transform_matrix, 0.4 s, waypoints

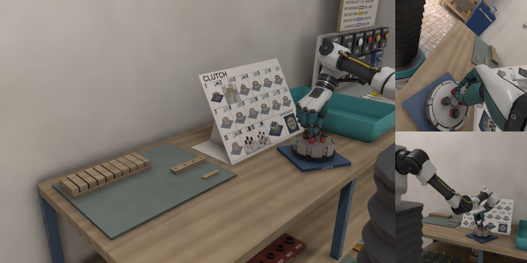R 490 -360 101, 0 0 -100, 11 99 0, 3, tips 15 33 125, 16 58 126, 6 44 74, -10 40 66, -21 39 60. Base. Camera -14 593 512, 68 -63 -37, -68 -73 -1
matrix: -0.994 0.107 0.002 0.490 0.107 0.994 0.000 -0.360 -0.002 0.000 -1.000 0.101; gripper: 0.003; thumb: 0.015 0.033 0.125; index: 0.016 0.058 0.126; middle: 0.006 0.044 0.074; ring: -0.010 0.040 0.066; little: -0.021 0.039 0.060
base: 0.000 0.000 0.000

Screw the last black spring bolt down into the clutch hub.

matrix: -0.723 0.691 -0.003 0.490 0.691 0.723 -0.001 -0.362 0.002 -0.002 -1.000 0.100; gripper: 0.000; thumb: 0.017 0.047 0.120; index: 0.018 0.044 0.120; middle: 0.006 0.044 0.072; ring: -0.010 0.040 0.063; little: -0.021 0.039 0.057
